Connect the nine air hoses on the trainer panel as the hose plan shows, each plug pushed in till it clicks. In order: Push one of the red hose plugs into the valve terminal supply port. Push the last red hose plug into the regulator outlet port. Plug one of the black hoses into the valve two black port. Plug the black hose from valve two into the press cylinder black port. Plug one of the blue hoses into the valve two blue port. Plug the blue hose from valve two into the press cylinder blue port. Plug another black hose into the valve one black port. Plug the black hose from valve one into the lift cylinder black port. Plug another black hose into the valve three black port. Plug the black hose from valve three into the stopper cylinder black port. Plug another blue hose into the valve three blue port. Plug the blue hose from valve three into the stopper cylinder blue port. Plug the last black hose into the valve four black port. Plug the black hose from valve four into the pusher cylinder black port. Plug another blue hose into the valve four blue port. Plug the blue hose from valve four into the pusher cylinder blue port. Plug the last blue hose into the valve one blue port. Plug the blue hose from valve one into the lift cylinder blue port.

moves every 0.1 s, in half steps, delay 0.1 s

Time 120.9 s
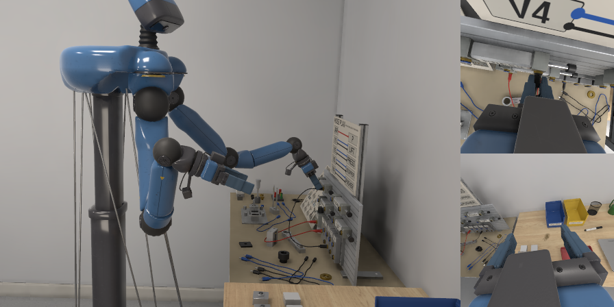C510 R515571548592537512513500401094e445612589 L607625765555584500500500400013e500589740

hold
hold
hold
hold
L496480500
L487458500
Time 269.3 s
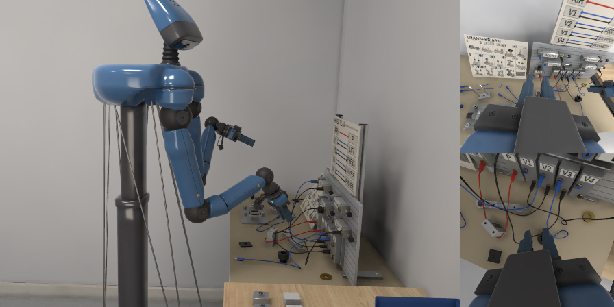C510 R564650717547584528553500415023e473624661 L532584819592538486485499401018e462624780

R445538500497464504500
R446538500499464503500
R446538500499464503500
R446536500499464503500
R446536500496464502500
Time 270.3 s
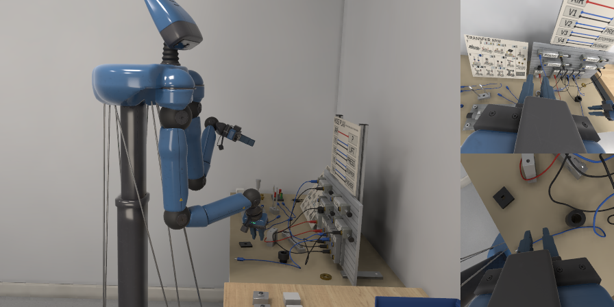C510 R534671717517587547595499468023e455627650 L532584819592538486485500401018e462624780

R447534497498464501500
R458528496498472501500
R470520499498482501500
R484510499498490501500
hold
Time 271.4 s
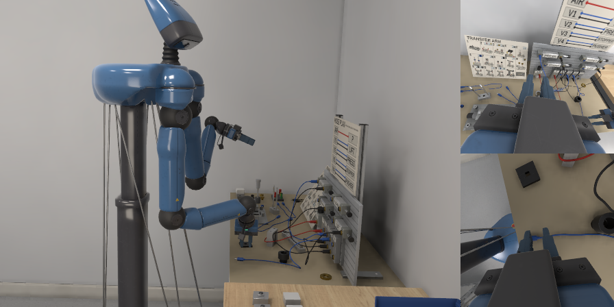C510 R522677716503588547600500494023e451626648 L532582819592538486485499401018e463622780

R500456500e500458500 L499456498e501458502
R500462500e500460500 L500460500e499460498
R500474500e500470500 L500474500e497472495
hold
hold
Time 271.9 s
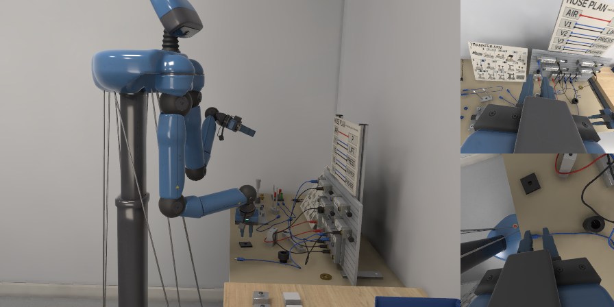C510 R522666716503588547600499494023e451614648 L532571819592538486485500401018e462611779

hold
hold
R498502501500492500500
R497504499500484500500
R497508499500474500500
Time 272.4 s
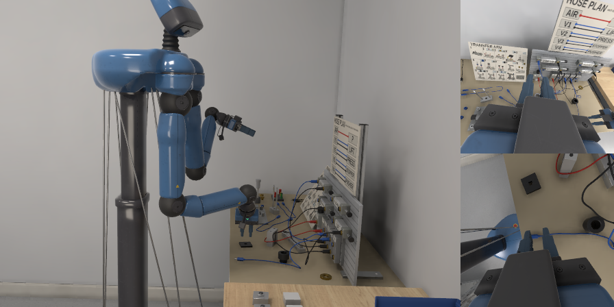C510 R522666716501588547600499498023e452615648 L532571819592538486485500401018e462612780

R496512500500468500500
R496512500501466502500
R495512498500464500500
R497510499500464500500
R495510498498464501500
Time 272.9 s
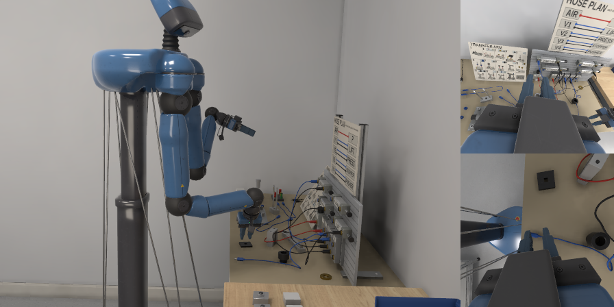C510 R521669716488588546597499526023e457615651 L532571819592538486485500401018e462612780

R495512498500464500500
R496512497500464500500
R496512497498466501500
R496512497500466500500
R496512497500464500500
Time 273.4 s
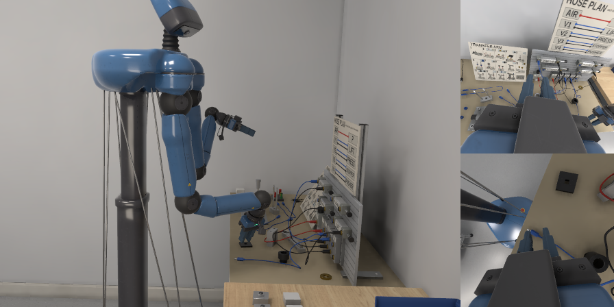C510 R520673715472588538580500560023e467614656 L532571819592538486485500401018e462612780

R496512497500464500500
R496510497500464500500
R496510495500464500500
R498512496499466498500
R498512496499466498500
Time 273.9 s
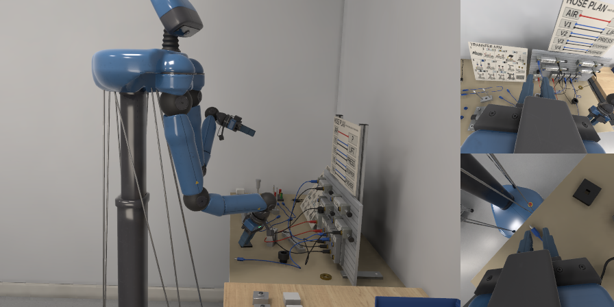C510 R519677714460588526555500583023e474612661 L532571819592538486485500401018e462612780

R496512495498464501500
R498512496500464500500
R500512496500466500500
R500510496500468500500
R498508496500474500500
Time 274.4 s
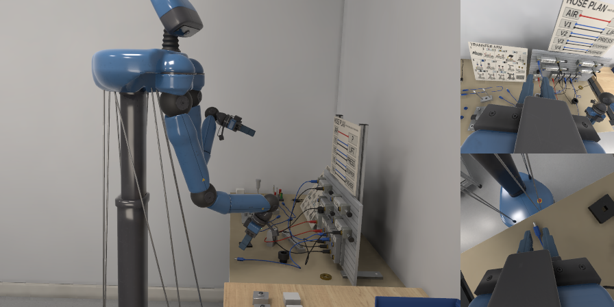C510 R518680713455588513527500596023e479610665 L532571819592538486485500401018e462612780

R499506498500480500500
R499502498
hold
hold
hold
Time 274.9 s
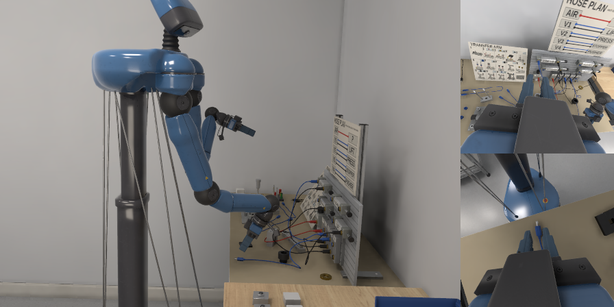C510 R518681713453588506513500599023e481609667 L532571819592538486485500401018e462612780

hold
R501492493500508500500 L499514480501508502505
R503484483499516503500 L498532454502518504500
R502478472501526506500 L499548429502526504500
R502472468504532507500 L499558411503534505500
R505470464504534509500 L497564403504536507500
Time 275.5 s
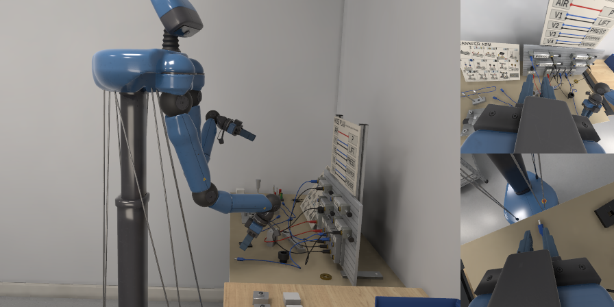C510 R519678710452587512524500597023e479610664 L532578810588540475473500404023e461613773

R505470464503536510500 L496566406504536507500
R504468467503536510500 L495566409504538507500
R507468468504534507500 L494566410504538507500
R506470466505534506500 L494564411503536505500
R506470466505536506500 L494562411503536505500
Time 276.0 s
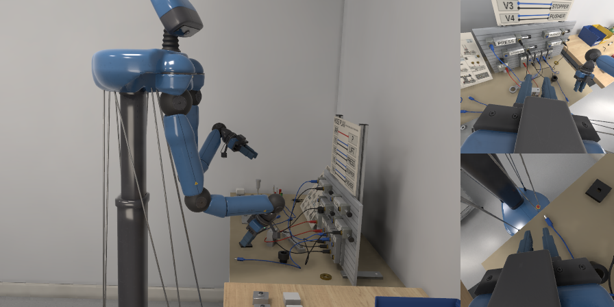C510 R520670700453583531555500583023e473612656 L532596784572546448441500419023e455615758

R507468465506536508500 L491558413505538506500
R507468465506534508500 L491554418507538505500
R507470465507534505500 L490550420506536504500
R507470465507536505500 L489548423506536504500
R508468467507536505500 L490546425506536504500
